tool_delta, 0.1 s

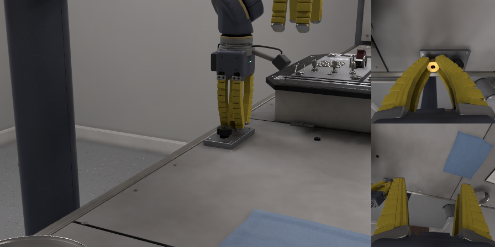R 152 73 735, 0 100 0, -33 0 -94, 110. L 100 298 1048, 1 100 0, -38 1 -93, 11. Camera 1103, 0 27 96, 100 0 0

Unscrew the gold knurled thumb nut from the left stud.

R500500500 L500500500500499448491
